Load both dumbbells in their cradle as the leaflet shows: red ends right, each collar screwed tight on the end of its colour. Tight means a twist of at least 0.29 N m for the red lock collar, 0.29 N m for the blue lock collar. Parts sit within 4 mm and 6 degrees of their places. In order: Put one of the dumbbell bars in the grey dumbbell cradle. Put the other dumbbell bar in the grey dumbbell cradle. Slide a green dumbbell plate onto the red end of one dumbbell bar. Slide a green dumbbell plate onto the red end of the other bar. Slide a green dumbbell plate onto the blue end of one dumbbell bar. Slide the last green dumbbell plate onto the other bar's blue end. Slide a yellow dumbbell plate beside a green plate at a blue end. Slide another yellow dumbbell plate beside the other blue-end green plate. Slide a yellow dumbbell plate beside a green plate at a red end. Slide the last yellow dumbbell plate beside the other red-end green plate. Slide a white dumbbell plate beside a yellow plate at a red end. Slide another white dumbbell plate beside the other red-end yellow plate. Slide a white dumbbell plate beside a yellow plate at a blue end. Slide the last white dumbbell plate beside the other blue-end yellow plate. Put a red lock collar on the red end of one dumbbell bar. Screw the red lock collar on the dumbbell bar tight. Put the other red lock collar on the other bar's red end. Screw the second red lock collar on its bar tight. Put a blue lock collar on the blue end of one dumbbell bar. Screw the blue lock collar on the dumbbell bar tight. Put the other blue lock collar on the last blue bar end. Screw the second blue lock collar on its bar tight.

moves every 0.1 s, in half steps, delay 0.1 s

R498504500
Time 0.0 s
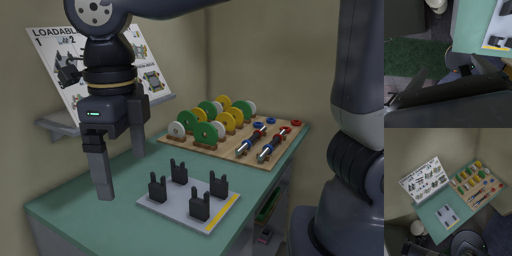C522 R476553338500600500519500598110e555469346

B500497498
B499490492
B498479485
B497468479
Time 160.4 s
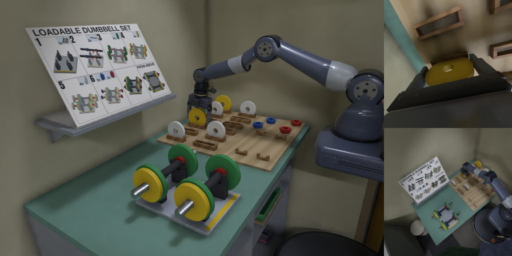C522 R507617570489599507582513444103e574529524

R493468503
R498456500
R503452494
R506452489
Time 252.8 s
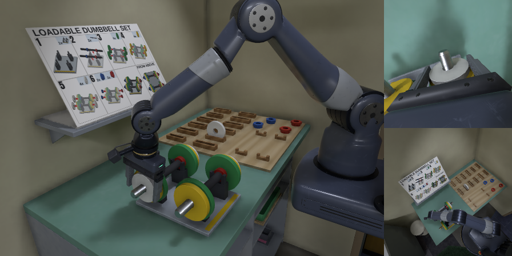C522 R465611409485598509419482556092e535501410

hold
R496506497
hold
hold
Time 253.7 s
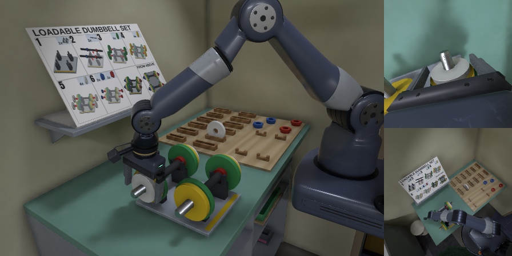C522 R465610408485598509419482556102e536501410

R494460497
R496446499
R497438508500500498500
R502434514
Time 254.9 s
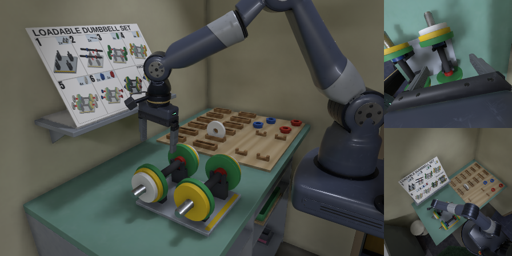C522 R476585432491599505418489556102e551485422

R549500592497500491500
R545500590495500493500
R547502592497500493500
R545502592497500493500
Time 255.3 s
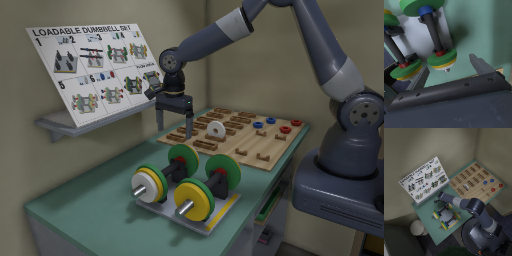C522 R487584451496600502417495556102e556483431

R543506589499500494500
R541512589499500496500
R541520589
R541522591500500498500
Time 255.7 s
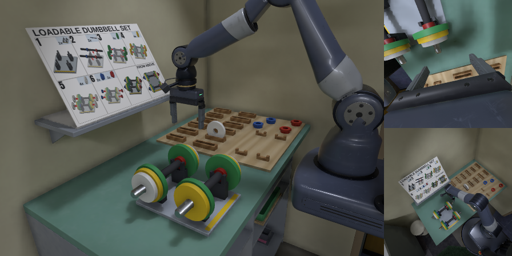C522 R498585471499600500417499556102e559483440

R541524591
R539526591
R539526591
R539528591
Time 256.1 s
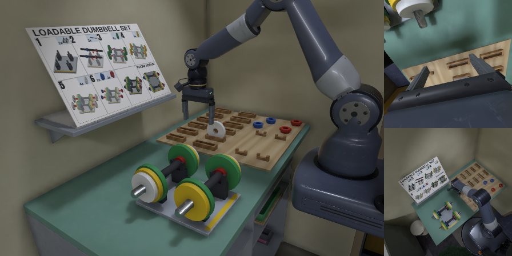C522 R507589491500600499417500556102e561485450

R539528589
R538528585
R537530578
R532534568
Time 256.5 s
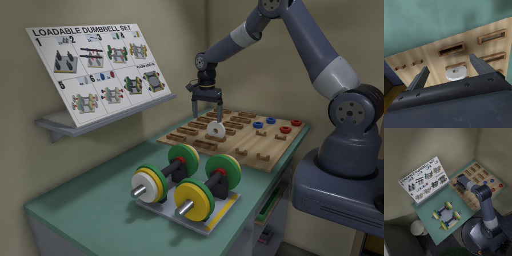C522 R517595510500600499417500556102e563490461

R526536554
R522536544
R516532531
R509528520
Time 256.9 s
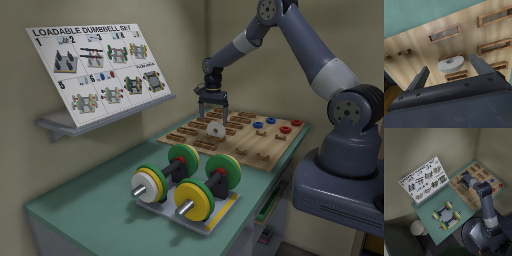C522 R523602523500600499417500556102e564496469

R502520512
R501514508
hold
hold
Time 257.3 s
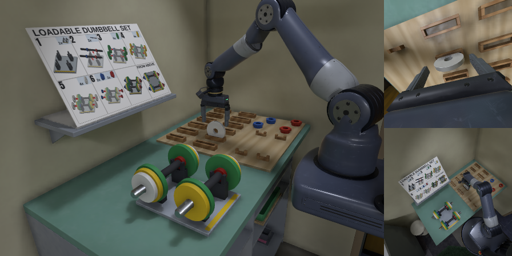C522 R525606526500600500417500556102e564498472

hold
R496506499
R496510499
R498516502
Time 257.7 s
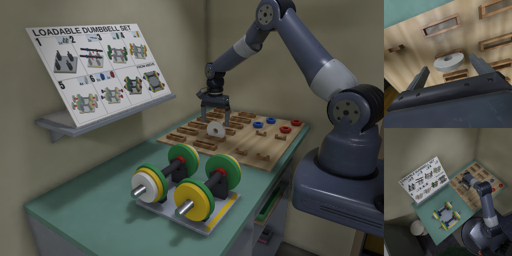C522 R525606526500600500417500556102e564498472

R500520502
R499524504
R498528502
R498528502
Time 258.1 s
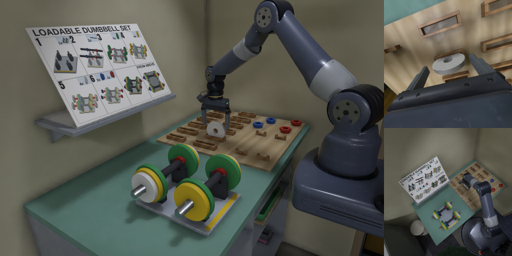C522 R526611527500600500417500556102e563500474

R498528500
R498528500
R496526501
R496524501
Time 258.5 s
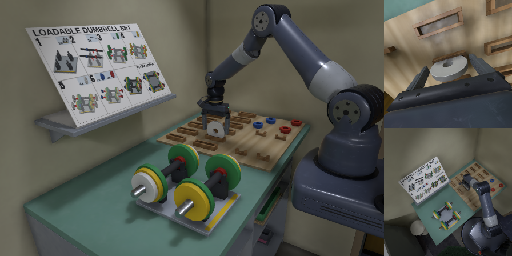C522 R526615527500600500417500556102e562503476

R496522499
R498516500
R498512500
hold
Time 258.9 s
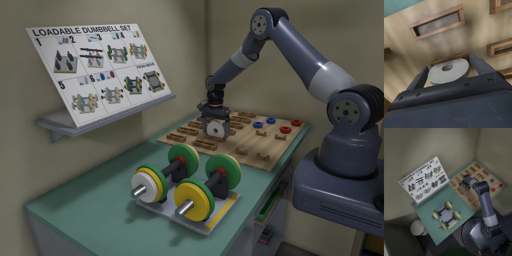C522 R526619527500600500417500556102e561505477

hold
R496502499500500498460
R496502499500500498460
R498504500500500500460
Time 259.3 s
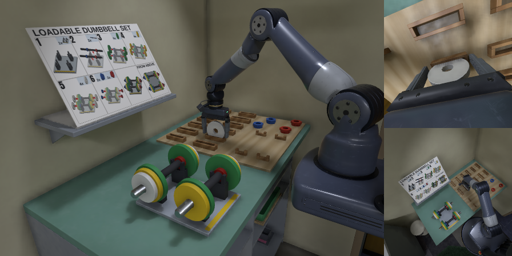C522 R525620527501600500417500556102e561506477

R498504500
hold
hold
R498502500500500500460
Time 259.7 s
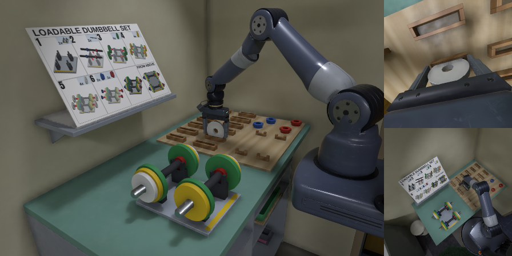C522 R526620527500600500417500556089e561506477

R498502500500500500490
R498502500500500500490
R496502499500500500490
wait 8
R498498502
R496496499
R496490499
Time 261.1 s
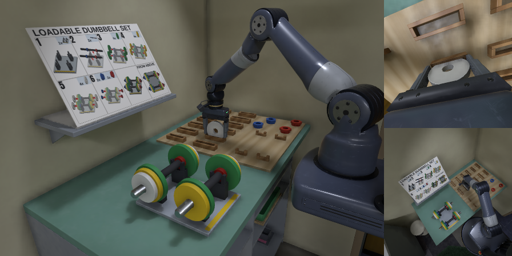C522 R526620527500600500417500556089e561506477

R498488500
R498484502
R498476500
R496470497
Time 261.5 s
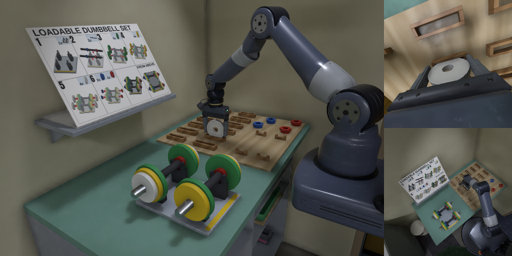C522 R526618527500600500417500556089e562504476

R497470491
R496466487
R497460481
R498458475500500498500
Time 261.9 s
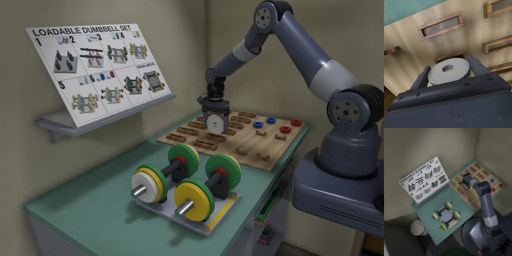C522 R526611525500600500417500556089e563500473

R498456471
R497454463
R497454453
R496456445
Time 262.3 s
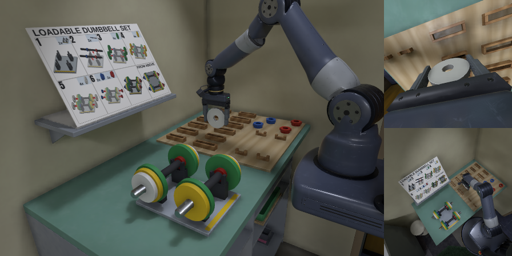C522 R526601519500600500417500556089e566493467

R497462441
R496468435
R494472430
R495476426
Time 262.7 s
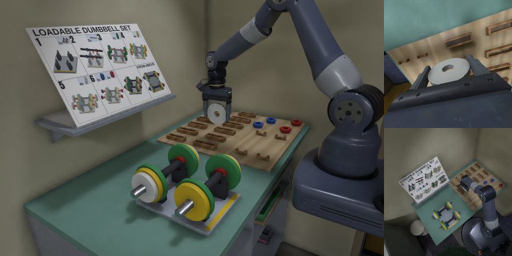C522 R525593506500600500417500556088e569484457

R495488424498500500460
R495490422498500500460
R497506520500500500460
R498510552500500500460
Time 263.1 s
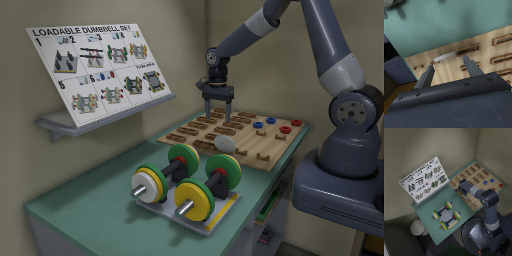C522 R525588490500600500417500556069e572478447

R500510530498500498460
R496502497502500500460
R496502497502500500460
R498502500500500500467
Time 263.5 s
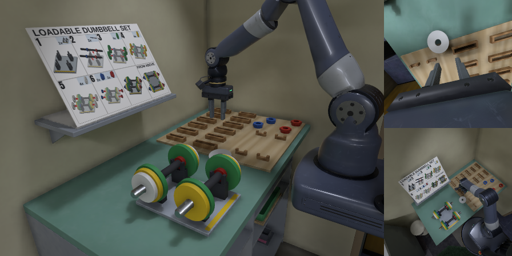C522 R525589496500600501417500556033e571480450

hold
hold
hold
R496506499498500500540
